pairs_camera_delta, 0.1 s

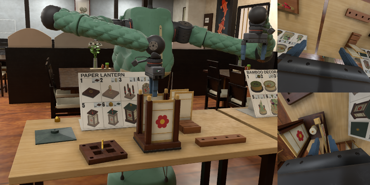R 64 3 1214, -2 98 21, -29 -21 93, 30. L 582 -179 1401, -3 98 21, -95 4 -30, 110. Base. Camera 473, 3 -98 -21

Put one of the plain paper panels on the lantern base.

R: position x=+10 y=-39 z=+3 rotation rx=+0.1 ry=+0.0 rz=+0.1 | L: position x=+0 y=+0 z=+1 rotation rx=-0.1 ry=+0.0 rz=+0.0 | base forward=+0 left=+0 turn_left=+0.0
